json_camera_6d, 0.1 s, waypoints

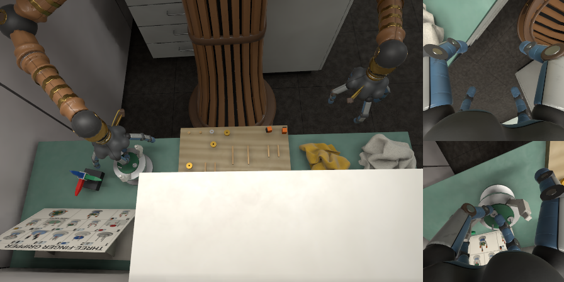R -337 46 1072, 10 34 94, 42 84 -35, 12, tips 0 -15 179, 116 0 177, 0 16 179, -116 0 177. L 559 -162 1080, 10 33 94, -99 2 10, 150, tips 0 85 179, 85 0 179, 0 -84 179, -84 0 179. Base. Camera 1125, -10 -33 -94
{"right": {"position": [-0.337, 0.046, 1.072], "rotation": [0.900, -0.433, 0.059, 0.425, 0.836, -0.347], "gripper": 0.012, "thumb": [0.000, -0.015, 0.179], "index": [0.116, 0.000, 0.177], "middle": [0.000, 0.016, 0.179], "ring": [-0.116, 0.000, 0.177]}, "left": {"position": [0.559, -0.162, 1.080], "rotation": [-0.019, 0.943, -0.334, -0.994, 0.016, 0.104], "gripper": 0.150, "thumb": [0.000, 0.085, 0.179], "index": [0.085, 0.000, 0.179], "middle": [0.000, -0.084, 0.179], "ring": [-0.084, 0.000, 0.179]}, "base": [0.000, 0.000, 0.000]}

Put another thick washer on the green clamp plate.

{"right": {"position": [-0.336, 0.048, 1.077], "rotation": [0.899, -0.433, 0.059, 0.425, 0.836, -0.347], "gripper": 0.000, "thumb": [0.000, -0.006, 0.174], "index": [0.116, 0.000, 0.177], "middle": [-0.002, 0.005, 0.173], "ring": [-0.116, 0.000, 0.177]}, "left": {"position": [0.559, -0.162, 1.080], "rotation": [-0.020, 0.942, -0.334, -0.994, 0.016, 0.104], "gripper": 0.149, "thumb": [0.000, 0.085, 0.179], "index": [0.084, 0.000, 0.179], "middle": [0.000, -0.085, 0.179], "ring": [-0.085, 0.000, 0.179]}, "base": [0.000, 0.000, 0.001]}
